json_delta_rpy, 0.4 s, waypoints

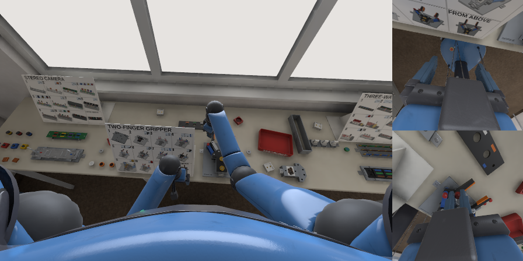R 546 -69 103, 0 0 -100, 82 -57 0, 14. L 282 97 112, 0 0 -100, -4 -100 0, 94. Base. Camera 97 1 886, 51 1 -86, 2 -100 0

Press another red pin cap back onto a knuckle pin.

{"right": {"position": {"x": -22.8, "y": -11.7, "z": -14.5}, "rotation": {"roll": 0.0, "pitch": 0.1, "yaw": 29.6}, "grip": 0.09}, "left": {"position": {"x": 0.2, "y": 0.1, "z": -0.1}}}
